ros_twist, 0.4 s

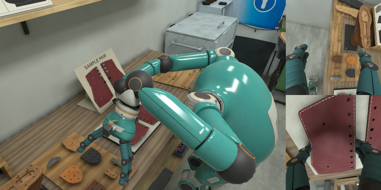R 418 238 859, -5 0 -100, -26 -96 1, 112, tips 0 -66 147, 12 62 148, -12 65 147. L 244 625 1129, 20 54 -82, 98 -7 19, 126, tips 0 75 145, 12 -74 147, -12 -74 147. Base. Camera -17 894 1611, 37 -72 -58, -89 -46 0

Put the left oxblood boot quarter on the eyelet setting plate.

right_twist: {linear: {x: 0.000, y: 0.000, z: -0.005}, angular: {x: 0.00, y: 0.00, z: 0.00}}
right_gripper: {position: 0.115}
right_thumb: {thumb_x: 0.000, thumb_y: -0.083, thumb_z: -0.006}
right_index: {index_x: 0.000, index_y: 0.057, index_z: -0.004}
right_middle: {middle_x: 0.000, middle_y: 0.070, middle_z: -0.006}
left_twist: {linear: {x: 0.000, y: 0.000, z: 0.000}, angular: {x: 0.00, y: 0.00, z: 0.00}}
left_gripper: {position: 0.126}
left_thumb: {thumb_x: 0.000, thumb_y: 0.000, thumb_z: 0.000}
left_index: {index_x: 0.000, index_y: 0.000, index_z: 0.000}
left_middle: {middle_x: 0.000, middle_y: 0.000, middle_z: 0.000}
cmd_vel: {linear: {x: 0.000, y: 0.000}, angular: {z: 0.000}}
